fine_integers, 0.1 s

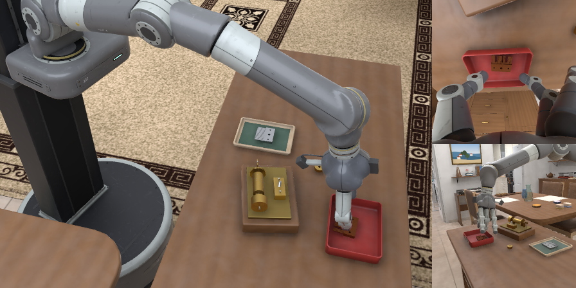R 887 34 73, 22 9 -97, -22 98 4, 66, tips 0 -46 176, 30 125 157, 0 43 178, -30 125 157. Camera 977 -684 898, -38 61 -69, 85 53 0
88677,3439,7290,-3108,28872,1011,6594,0,-4583,17572,3034,12450,15705,0,4341,17829,-3035,12467,15697

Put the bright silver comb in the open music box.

87803,3975,8001,-3260,29037,928,6402,0,-4483,17573,3034,12458,15696,0,4241,17829,-3034,12485,15681
